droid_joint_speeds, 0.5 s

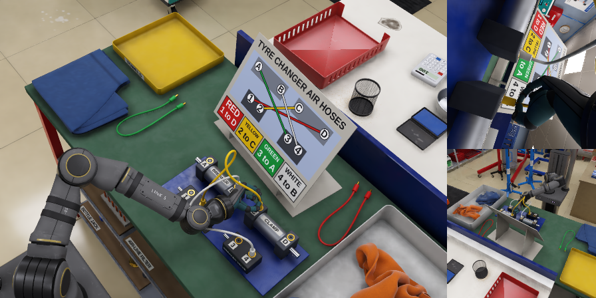R joints 134 -67 109 112 -12 -52 2, 632 -111 97, 68 -60 -41, 72 66 21, 0, tips 14 30 91, 17 44 93, 5 38 53. Torso joints 533. Base. Camera 36 -594 1315, 41 45 -80, 77 -63 4

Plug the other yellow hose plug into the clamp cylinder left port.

[-0.01, 0.03, -0.02, 0.01, -0.03, 0.01, 0.01, 1.00, 0.000, -0.007, 0.002, 0.000, 0.006, 0.004, 0.000, 0.000, 0.000, 0.000, 0.000, 0.000, 0.000]
